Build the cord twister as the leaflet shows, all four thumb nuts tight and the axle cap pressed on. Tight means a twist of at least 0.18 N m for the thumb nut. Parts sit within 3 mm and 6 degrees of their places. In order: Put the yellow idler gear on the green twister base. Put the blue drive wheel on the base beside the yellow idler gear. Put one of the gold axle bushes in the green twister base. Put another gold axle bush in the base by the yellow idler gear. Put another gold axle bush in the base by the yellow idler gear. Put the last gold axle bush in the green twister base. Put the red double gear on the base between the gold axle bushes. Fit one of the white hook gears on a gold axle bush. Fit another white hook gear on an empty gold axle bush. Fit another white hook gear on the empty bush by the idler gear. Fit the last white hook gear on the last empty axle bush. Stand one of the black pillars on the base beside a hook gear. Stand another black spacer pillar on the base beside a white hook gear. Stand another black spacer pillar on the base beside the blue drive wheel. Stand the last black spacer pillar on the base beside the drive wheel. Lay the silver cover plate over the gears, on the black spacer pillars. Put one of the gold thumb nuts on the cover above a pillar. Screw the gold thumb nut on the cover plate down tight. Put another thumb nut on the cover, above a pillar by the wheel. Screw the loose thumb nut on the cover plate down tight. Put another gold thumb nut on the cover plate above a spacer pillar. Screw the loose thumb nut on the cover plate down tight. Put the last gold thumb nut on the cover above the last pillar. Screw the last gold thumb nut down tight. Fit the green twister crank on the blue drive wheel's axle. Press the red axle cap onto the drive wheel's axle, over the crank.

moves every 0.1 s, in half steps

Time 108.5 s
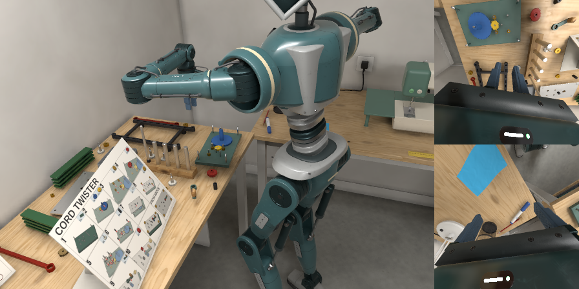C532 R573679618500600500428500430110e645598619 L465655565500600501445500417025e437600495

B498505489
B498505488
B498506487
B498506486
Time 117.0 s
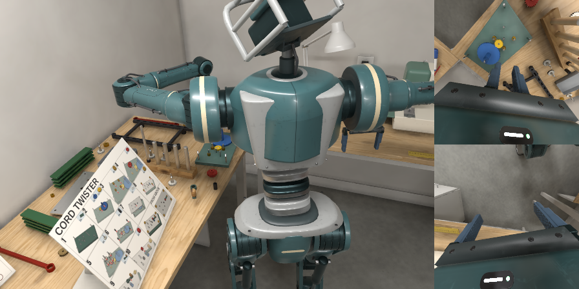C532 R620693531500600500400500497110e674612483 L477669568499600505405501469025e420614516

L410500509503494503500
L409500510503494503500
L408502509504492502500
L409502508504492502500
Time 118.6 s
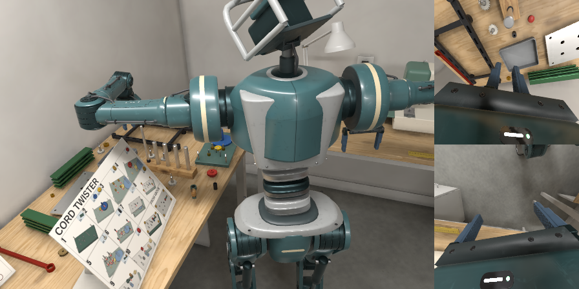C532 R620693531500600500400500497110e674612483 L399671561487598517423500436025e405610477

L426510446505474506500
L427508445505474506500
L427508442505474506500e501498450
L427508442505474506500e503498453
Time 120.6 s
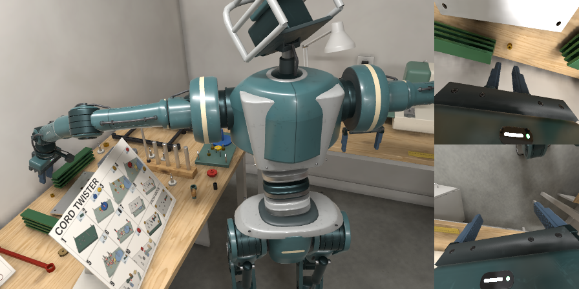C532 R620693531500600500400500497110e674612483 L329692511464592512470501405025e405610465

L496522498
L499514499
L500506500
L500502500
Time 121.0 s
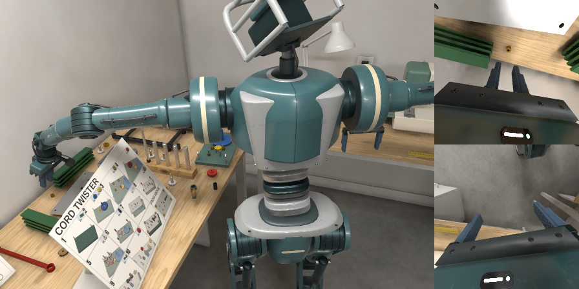C532 R620693531500600500400500497110e674612483 L329696510464592512470501405025e405611467

hold
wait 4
L500502500
L500504500
L501506501
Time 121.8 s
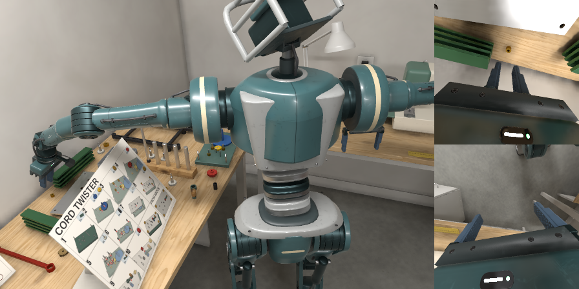C532 R620693531500600500400500497110e674612483 L329696510464592512470501405025e405611468

L501508501
L499510501
L499512501
L500512500
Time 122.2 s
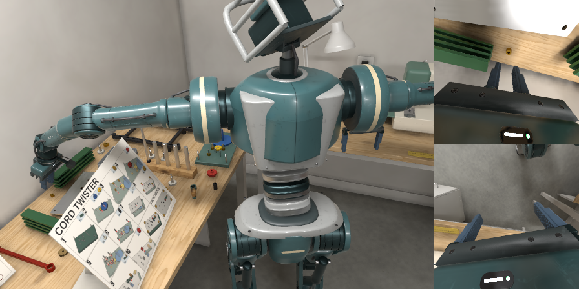C532 R620693531500600500400500497110e674612483 L329698511464592512469501405025e405612470

L500510500
L500510500
L499510501
L499510501
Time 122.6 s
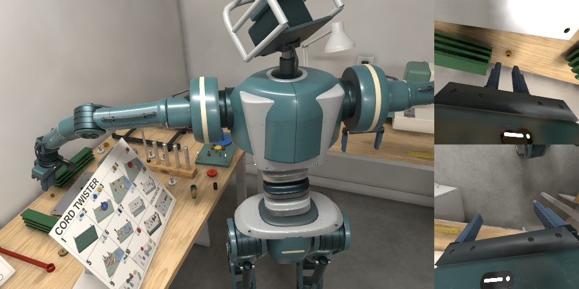C532 R620693531500600500400500497110e674612483 L329701511464592512470501405025e405613471

L500512500
L499512499
L497510500
L499510501
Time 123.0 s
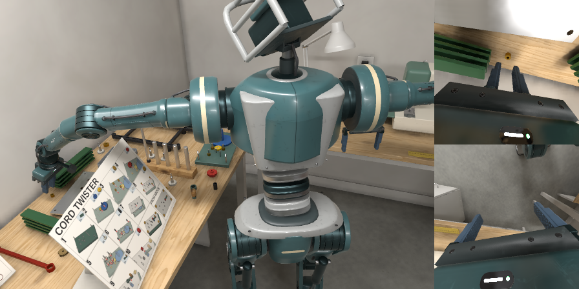C532 R620693531500600500400500497110e674612483 L328703511464592512470501405025e405615473

L500510500
L500510500
L500510500
L499512501
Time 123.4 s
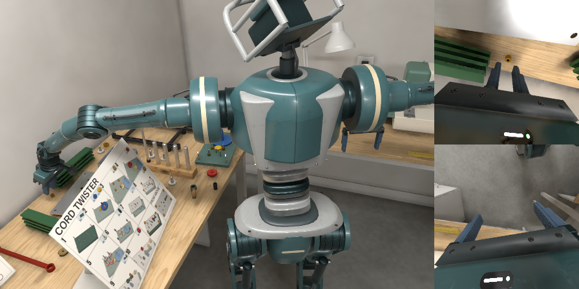C532 R620693531500600500400500497110e674612483 L328705511464592512470501405025e405616475

L499512501
L499512501
L500510500
L500512500
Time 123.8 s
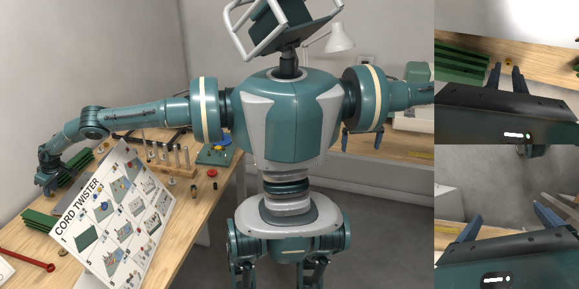C532 R620693531500600500400500497110e674612483 L328708511464592512469501405025e405618477

L499512499
L500512500
L501508499
L501504499
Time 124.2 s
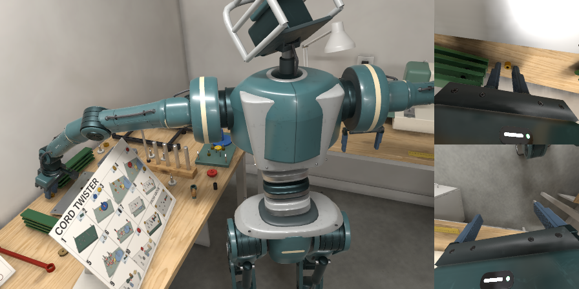C532 R620693531500600500400500497110e674612483 L328710511464592512470501405025e406620479

L499502499
hold
hold
hold
L501500501500500500497
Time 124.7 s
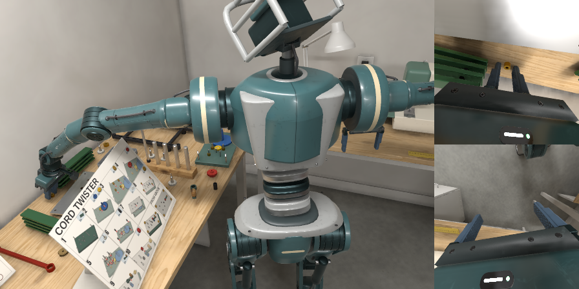C532 R620693531500600500400500497110e674612483 L328711511464592512470501405025e406620479

L500500500500500500508
L500500500500498500497
hold
L500500500500500500497
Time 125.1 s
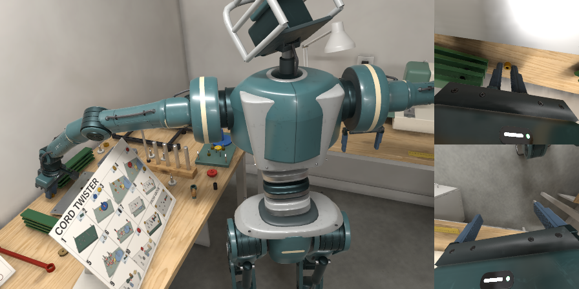C532 R620693531500600500400500497110e674612483 L328711511464592512470501404019e406620479

hold
L500500500500500500497
hold
L500500500500500500497
hold
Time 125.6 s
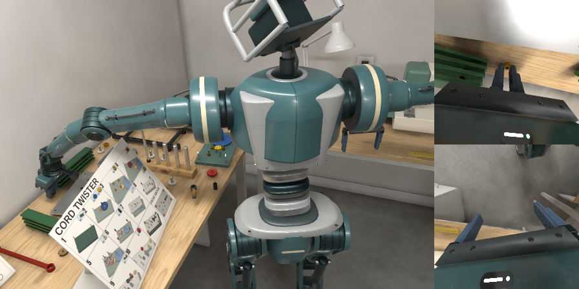C532 R620693531500600500400500497110e674612483 L328711511464592512470501405012e406620479

hold
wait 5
L500492500
L500484500
L500470500
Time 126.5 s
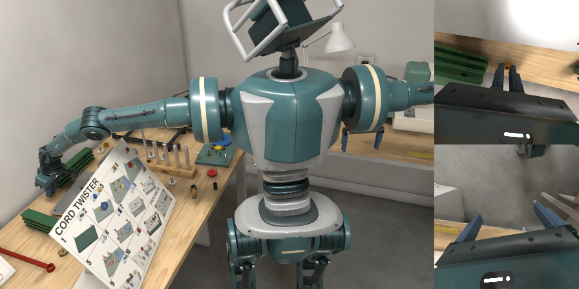C532 R620693531500600500400500497110e674612483 L328709511463592512470500405012e406618478

L501458501
L501444501
L505434506501502499500
L519430518501506499500
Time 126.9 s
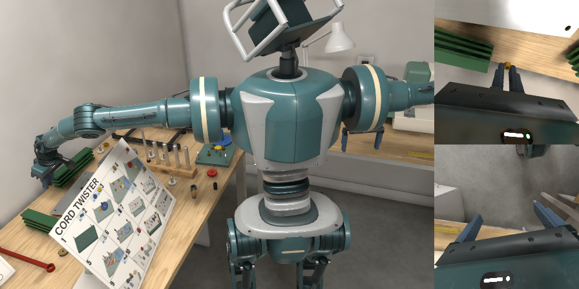C532 R620693531500600500400500497110e674612483 L329697512464592512470501405012e405612469

L531430531500510500500
L542442546499512501500
L551460556500514500500
L557476565500518500500
